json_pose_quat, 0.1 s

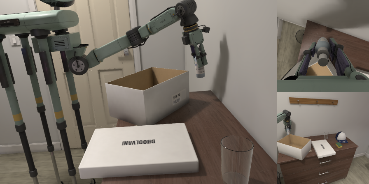R 853 -234 1032, 24 8 -97, 31 -95 0, 38. Camera 618 -1272 1255, -5 95 -32, 100 3 -9
{"arm": {"position": [0.853, -0.234, 1.032], "rotation": [0.020, -0.979, -0.157, -0.127], "gripper": 0.038}}

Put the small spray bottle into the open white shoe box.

{"arm": {"position": [0.838, -0.238, 1.086], "rotation": [0.023, -0.976, -0.152, -0.154], "gripper": 0.029}}
